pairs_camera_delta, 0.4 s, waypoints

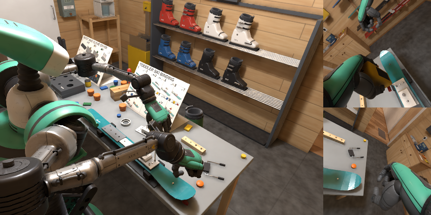R 80 223 742, -3 83 56, 92 -19 34, 6, tips 17 32 107, 18 63 108, 6 44 74, -10 40 66, -21 39 59. L -24 109 918, -4 84 54, -71 -40 58, 36, tips 15 -22 124, 21 -72 125, 4 -73 126, -12 -66 122, -28 -68 109. Base. Camera 817, 5 -83 -55

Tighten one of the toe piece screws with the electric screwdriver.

R: position x=+2 y=+1 z=+1 grip=-1 thumb thumb_x=+0 thumb_y=+1 thumb_z=+0 index index_x=+0 index_y=+0 index_z=+0 middle middle_x=+0 middle_y=+0 middle_z=+0 ring ring_x=+0 ring_y=+0 ring_z=+0 little little_x=-1 little_y=+0 little_z=+0 | L: position x=-1 y=+5 z=+4 rotation rx=+0.8 ry=-0.3 rz=-0.3 grip=-15 thumb thumb_x=+4 thumb_y=-36 thumb_z=-13 index index_x=-1 index_y=+23 index_z=-6 middle middle_x=+1 middle_y=+15 middle_z=-5 ring ring_x=+0 ring_y=+0 ring_z=+0 little little_x=+0 little_y=+0 little_z=+0 | base forward=+0 left=+0 turn_left=+0.0
